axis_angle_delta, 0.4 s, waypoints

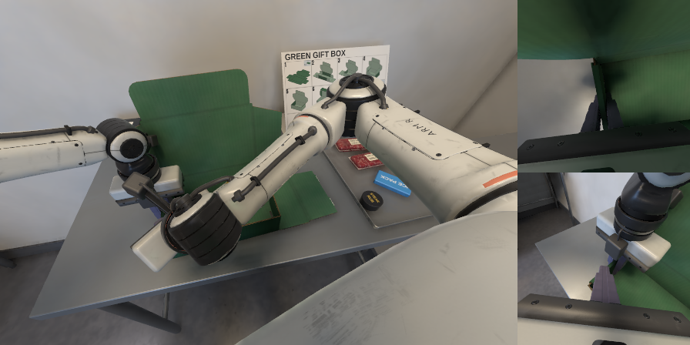R 421 50 102, 62 33 -71, 46 -89 -1, 0. L 482 43 23, 0 0 -100, -21 -98 0, 12. Base. Head -27 47. Camera 138 -37 492, 61 -31 -73, -46 -89 0

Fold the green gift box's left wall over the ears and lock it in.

right position: 0.0 -0.3 -2.0; rotation: -0.67 0.74 0.07 2.5; gripper: 0.0
left position: 0.3 0.1 -0.2; rotation: 0.14 0.99 0.07 0.3
base: 0.0 0.0 0.0
